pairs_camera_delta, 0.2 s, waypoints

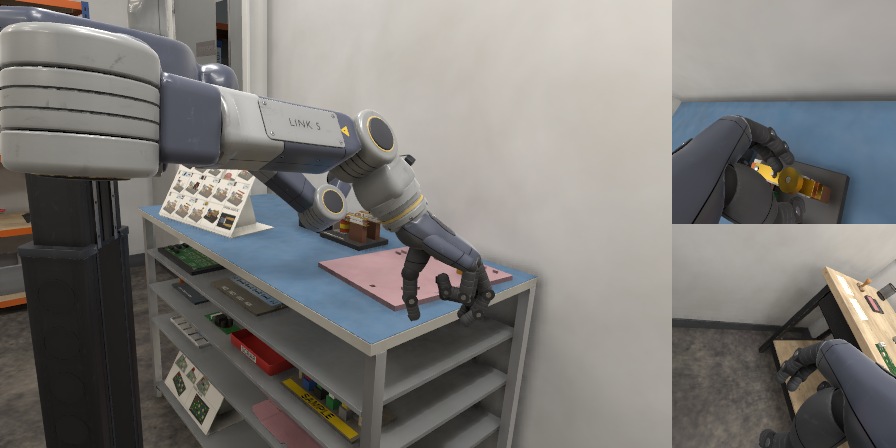R 134 113 600, -3 97 25, 100 4 -2, 49, tips 15 14 125, 24 79 126, 6 78 125, -10 40 66, -21 40 60. L 126 -44 1452, -3 96 26, -9 26 -96, 34, tips 15 -23 124, 23 -72 126, 6 -72 126, -9 -40 65, -21 -39 59. Base. Camera 428, 4 -97 -25

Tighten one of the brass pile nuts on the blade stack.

R: position x=+0 y=+0 z=+0 rotation rx=+0.0 ry=+0.0 rz=-0.1 grip=+1 thumb thumb_x=+0 thumb_y=+0 thumb_z=+0 middle middle_x=+0 middle_y=-1 middle_z=+0 ring ring_x=+0 ring_y=+0 ring_z=+0 little little_x=-1 little_y=+0 little_z=-1 | L: position x=+0 y=+0 z=+0 rotation rx=+0.4 ry=-0.7 rz=+0.1 thumb thumb_x=+0 thumb_y=+0 thumb_z=+0 index index_x=+0 index_y=+0 index_z=+0 middle middle_x=+0 middle_y=+0 middle_z=+0 ring ring_x=+0 ring_y=+0 ring_z=+0 little little_x=+0 little_y=-1 little_z=+0 | base forward=+0 left=+0 turn_left=+0.0
